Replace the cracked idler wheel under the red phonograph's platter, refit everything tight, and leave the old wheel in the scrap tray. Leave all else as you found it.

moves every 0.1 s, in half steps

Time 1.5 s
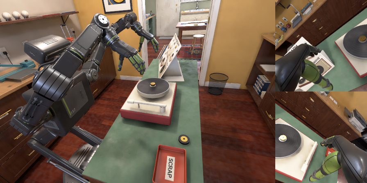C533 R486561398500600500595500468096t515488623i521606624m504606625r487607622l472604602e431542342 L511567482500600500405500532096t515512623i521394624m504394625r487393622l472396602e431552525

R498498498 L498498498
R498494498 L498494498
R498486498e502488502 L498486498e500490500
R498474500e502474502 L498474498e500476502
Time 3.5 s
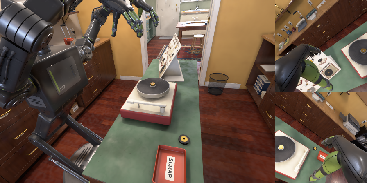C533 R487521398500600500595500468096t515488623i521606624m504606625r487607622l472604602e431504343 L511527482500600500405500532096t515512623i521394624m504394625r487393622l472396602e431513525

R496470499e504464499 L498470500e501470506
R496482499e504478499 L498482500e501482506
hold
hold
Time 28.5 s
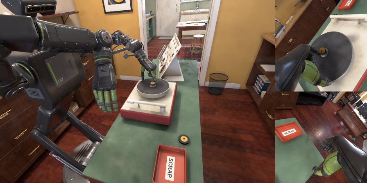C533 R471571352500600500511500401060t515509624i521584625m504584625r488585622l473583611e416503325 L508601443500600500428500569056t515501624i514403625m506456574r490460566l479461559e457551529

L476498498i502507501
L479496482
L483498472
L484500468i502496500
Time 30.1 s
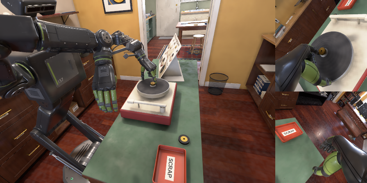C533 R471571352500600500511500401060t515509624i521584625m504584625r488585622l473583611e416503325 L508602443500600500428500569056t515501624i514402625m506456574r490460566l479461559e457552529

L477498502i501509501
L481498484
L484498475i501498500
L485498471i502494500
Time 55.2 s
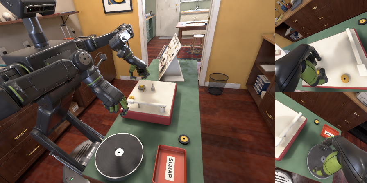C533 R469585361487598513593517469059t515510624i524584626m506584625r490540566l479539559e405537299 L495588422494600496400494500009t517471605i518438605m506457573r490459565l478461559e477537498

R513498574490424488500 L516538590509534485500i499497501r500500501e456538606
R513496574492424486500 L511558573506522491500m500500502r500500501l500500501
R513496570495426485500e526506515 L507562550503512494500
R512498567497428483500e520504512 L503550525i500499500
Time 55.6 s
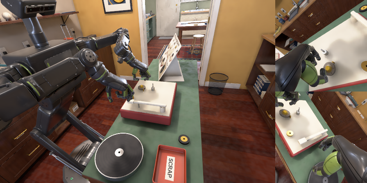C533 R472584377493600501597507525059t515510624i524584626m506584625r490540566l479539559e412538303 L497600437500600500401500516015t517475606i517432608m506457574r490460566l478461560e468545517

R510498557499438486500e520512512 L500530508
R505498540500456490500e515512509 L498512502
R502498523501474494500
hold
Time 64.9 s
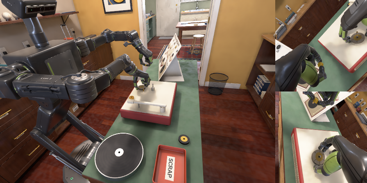C533 R496608437500600500586501552045t515517624i524577626m506576625r490540566l479539559e445554353 L507593477500600499417500556004t517467606i518440608m506456565r490458558l478459552e434550544

Rt501506500i499498500m500498500r500500499l500500499
Rt501512498i499495499m500497499r500500497l500500497
Rt501519496i500490498m500491498l501500497
Rt501516497r500500497
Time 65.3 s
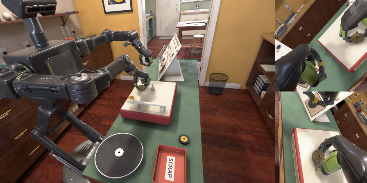C533 R496608436499600499586501552042t515520624i524577625m506576625r490540563l479539557e445554353 L507593476500600499417500556004t517467606i518440608m506456565r490458558l478459552e434550544

Rt501516497i499491499m500492499r500500497l501501498
Rl500500498
Rr500500497l500500498
Rm500493498r500500497l500500498
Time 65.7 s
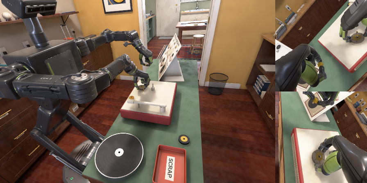C533 R496608437500600500586501552041t515520624i523577625m506576625r490540560l479540554e445554353 L507593477500600499417500556004t517467606i518440608m506456565r490458558l478459552e434550544

hold
Rt502517497r500501498l500501498
R498496500
R498486500
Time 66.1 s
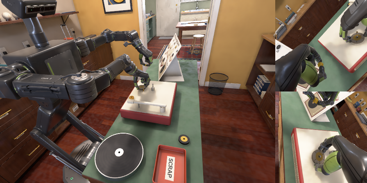C533 R496608437499600499586501552041t515520624i523577625m506575625r491541558l479541552e445554353 L507593476500600499417500556004t517467606i518440608m506456565r490458558l478459552e434550544

R498472500r499501499l500501499
R498458500
R498450500
R498454498r500501499
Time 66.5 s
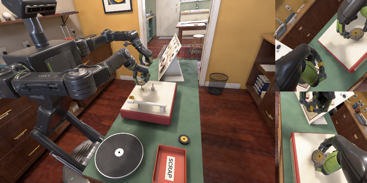C533 R496599437500600499586501552041t515520624i523577625m506576625r490542557l478541552e445550353 L507593477500600499417500556004t517467606i518440608m506456565r490458558l478459552e434550544

R498464500
R498480500
hold
hold
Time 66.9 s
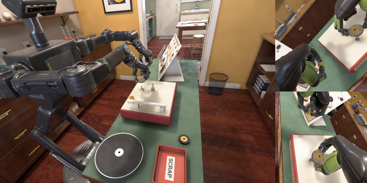C533 R496596437500600499586501552041t515520624i523577625m506576625r490542556l478542551e445547353 L507593477500600499417500556004t517467606i518440608m506456565r490458558l478459552e434550544

R497478493
R499460486500504500500
R503462460500516500500
R508476434500528500500
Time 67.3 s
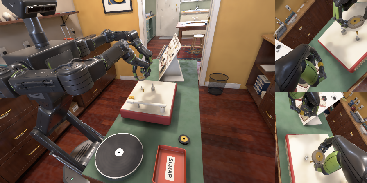C533 R497590433499600499588501547041t515520624i523577625m506576625r490542556l478542551e445544350 L507593477500600499417500556004t517467606i518440608m506456565r490458558l478459552e434550544

R515486407500538500500
R519494388500546500500
R518498383500550500500
R517498385500550500500
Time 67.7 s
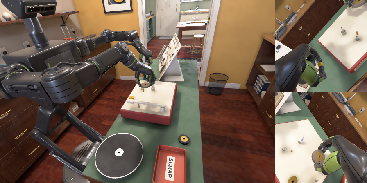C533 R502588407499600500599501510041t515520624i523577625m506576625r490542556l478542551e440541337 L507593476500600499417500556004t517467606i518440608m506456565r490458558l478459552e434550544

R518498383500550500500
R520498382498550500500
R520498384498550500500
R519496386500550500500e483504470
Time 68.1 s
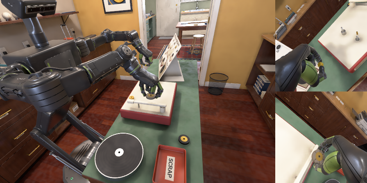C533 R507588384500600500597500477041t515520624i523577625m506576625r490542556l478542551e436540328 L507593476500600499417500556004t517467606i518440608m506456565r490458558l478459552e434550544

R520494382500550500500
R520496382498550500500
R519496379498550500500
R517496379498550500500
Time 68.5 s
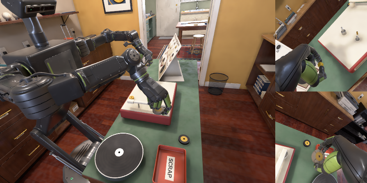C533 R512588354500600500578501438041t515520624i523577625m506576625r490542556l478542551e432541322 L507593476500600499417500556004t517467606i518440608m506456565r490458558l478459552e434550544

R519500379498550500500
R520508384500548500500
R518532393500542500500
R514558405498534500500
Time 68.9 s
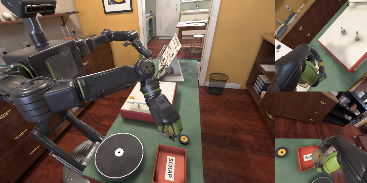C533 R517591332499600501555501416041t515520624i523577625m506575625r490542556l478542551e432543321 L507593476500600499417500556004t517467606i518440608m506456565r490458558l478459552e433550545

R507578428498524500500
R505586452498512498500
R503572474498504498500
R500546488
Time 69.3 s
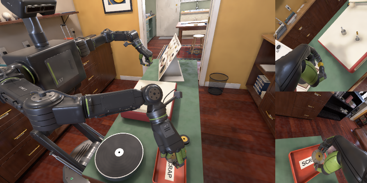C533 R519610320500600500544500410041t515520624i523577625m506575625r490542556l478542551e433552322 L507593476500600499417500556004t517467606i518440608m506456565r490458558l478459552e433550545

R501520496
R498506500 Lt501496498
hold
hold
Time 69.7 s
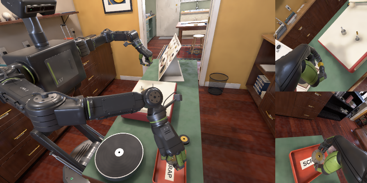C533 R519612320500600500545500410041t515520624i523577625m506575625r490542556l478542551e433553323 L507593477500600499417500556004t518467606i518440608m506456565r490458558l478459552e433550545

R496516499
R494534501
R491546502
R491548502
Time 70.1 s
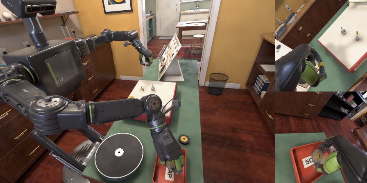C533 R518620320500600500545500410041t515520624i523577625m506575625r490542556l478542551e433557323 L507593476500600499417500556004t518467606i518440608m506456565r490458558l478459552e433550545

R494540501
R494530501
R496516501
hold
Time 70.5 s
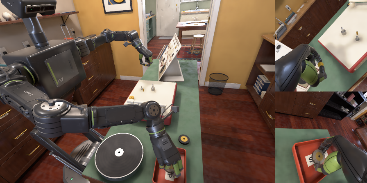C533 R517625321500600500545500410041t515520624i523577625m506576625r490542556l478542551e433560324 L507593477500600499417500556004t518467606i518440608m506456565r490458558l478459552e433550545

hold
Rt500508498i500496499m500496499
R498498500502498500500t500499500i500499500m500499500
Rt500498500i500502500m500502500
R498494500500502500500t500496500i500504500m500504500
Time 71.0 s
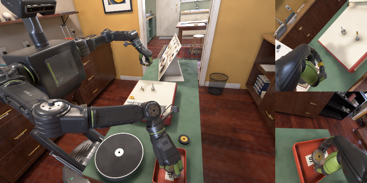C533 R517625321500600500545501411045t515518624i524578625m506577625r490542556l478542551e433560323 L507593476500600499417500556004t518467606i518440608m506456565r490458558l478459552e433550545

R498480500t500493500i500507500m500507500r500499502l500499501
R498462500r500497503l500499504
R496440497t500496500i500501500m500502500r500499506l500499503
R493426497r500499504l501498504
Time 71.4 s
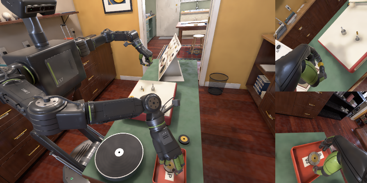C533 R517616321500600500544500410056t515512624i524583625m506582625r490540561l478540555e433556322 L507593476500600499417500556004t518467606i518440608m506456565r490458558l478459552e433550545

R493436497r500500503l501499504
R496456497r500500502l501499504
R498478500r500500502
R498492500r500500502l500500502
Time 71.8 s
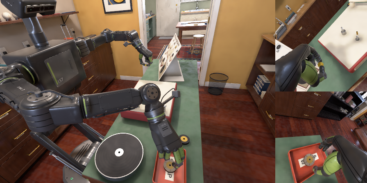C533 R517608321500600500544500410056t515511624i524582625m506582625r490540564l479539559e432551321 L507593477500600499417500556004t518467606i518440608m506456565r490458558l478459552e433550545

Rr500500502
Rr500500502
R498498500500498500500t500498500i500502500m500503500
R506498511500490500500
R520498526500480498500m500502500
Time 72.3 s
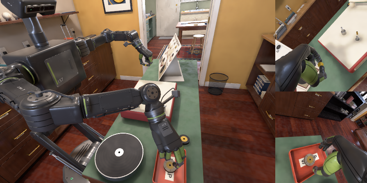C533 R518608322499600500547500412058t515510624i524583625m506584625r490540566l479539560e432551321 L507593476500600499417500556004t518467606i518440608m506456565r490458558l478459552e433550545

R534500547500464500500
R547502566500448500500
R559504578500438498500
R562510581500434498500
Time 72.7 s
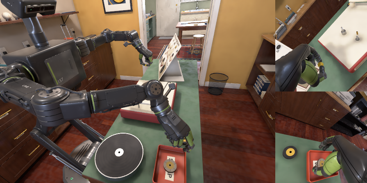C533 R528609335499600500576501434060t515510624i524584625m506584625r490540566l479539560e436552327 L507593477500600499417500556004t518467606i518440608m506456565r490458558l478459552e433550545

R555528573500446500500
R544544557500464498500
R528544536500482498500
R514534515500494498500
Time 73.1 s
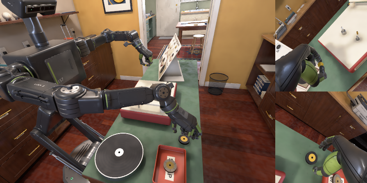C533 R538617348499600500591501459060t515510624i524584625m506584625r490540566l479539560e442558340 L507593477500600499417500556004t518467606i518440608m506456565r490458558l478459552e433550545

R503518505
hold
R496500499
hold
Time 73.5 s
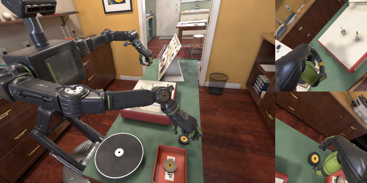C533 R539620349500600500592500460060t515510624i524584625m506584625r490540566l479539560e442560342 L507592476500600499417500556004t518467606i518440608m506456565r490458558l478459552e433550544

hold
hold
R496510499
R496522499
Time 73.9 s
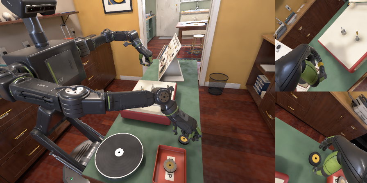C533 R539622349500600500592500460060t515510624i524584625m506584625r490540566l479539560e442560342 L507593477500600499417500556004t518467606i518440608m506456565r490458558l478459552e433550545

R496526499
R496522499
R496514499
hold
